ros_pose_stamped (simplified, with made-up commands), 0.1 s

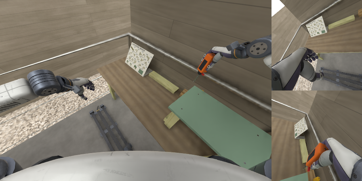R 582 -413 517, 16 17 -97, 98 6 17, 37, tips 9 11 127, 20 63 127, -3 64 135, -10 41 57, -22 41 52. L 438 272 417, 1 0 -100, -96 27 -1, 54, tips 15 -13 125, 21 -81 126, 4 -82 125, -13 -81 122, -27 -84 109. Base. Head 0 52. Camera 123 -2 845, 62 0 -79, 0 -100 0
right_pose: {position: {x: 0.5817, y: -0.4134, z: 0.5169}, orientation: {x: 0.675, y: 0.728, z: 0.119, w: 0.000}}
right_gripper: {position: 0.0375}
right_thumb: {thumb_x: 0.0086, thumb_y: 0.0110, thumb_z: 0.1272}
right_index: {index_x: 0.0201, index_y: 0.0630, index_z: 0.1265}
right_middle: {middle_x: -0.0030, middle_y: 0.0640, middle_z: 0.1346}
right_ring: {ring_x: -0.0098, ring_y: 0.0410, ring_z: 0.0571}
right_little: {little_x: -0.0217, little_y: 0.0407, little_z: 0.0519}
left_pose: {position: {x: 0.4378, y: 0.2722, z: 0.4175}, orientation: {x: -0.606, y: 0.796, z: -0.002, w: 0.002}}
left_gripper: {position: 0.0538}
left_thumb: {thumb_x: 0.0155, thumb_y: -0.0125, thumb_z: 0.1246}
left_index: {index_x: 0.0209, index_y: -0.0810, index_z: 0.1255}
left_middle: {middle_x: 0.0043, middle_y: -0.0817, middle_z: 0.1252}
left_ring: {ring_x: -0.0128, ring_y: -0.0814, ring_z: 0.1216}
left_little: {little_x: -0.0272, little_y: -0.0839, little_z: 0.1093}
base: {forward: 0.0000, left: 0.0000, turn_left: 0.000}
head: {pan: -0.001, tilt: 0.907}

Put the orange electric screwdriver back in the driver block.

right_pose: {position: {x: 0.5830, y: -0.4118, z: 0.5172}, orientation: {x: 0.675, y: 0.729, z: 0.118, w: 0.000}}
right_gripper: {position: 0.0225}
right_thumb: {thumb_x: 0.0121, thumb_y: 0.0378, thumb_z: 0.1263}
right_index: {index_x: 0.0199, index_y: 0.0477, index_z: 0.1223}
right_middle: {middle_x: 0.0010, middle_y: 0.0482, middle_z: 0.1300}
right_ring: {ring_x: -0.0106, ring_y: 0.0413, ring_z: 0.0575}
right_little: {little_x: -0.0214, little_y: 0.0407, little_z: 0.0518}
left_pose: {position: {x: 0.4389, y: 0.2734, z: 0.4160}, orientation: {x: -0.606, y: 0.796, z: -0.002, w: 0.001}}
left_gripper: {position: 0.0536}
left_thumb: {thumb_x: 0.0161, thumb_y: -0.0124, thumb_z: 0.1247}
left_index: {index_x: 0.0217, index_y: -0.0805, index_z: 0.1256}
left_ring: {ring_x: -0.0128, ring_y: -0.0813, ring_z: 0.1216}
left_little: {little_x: -0.0273, little_y: -0.0838, little_z: 0.1094}
base: {forward: 0.0460, left: 0.0374, turn_left: -0.041}
head: {pan: -0.003, tilt: 0.907}
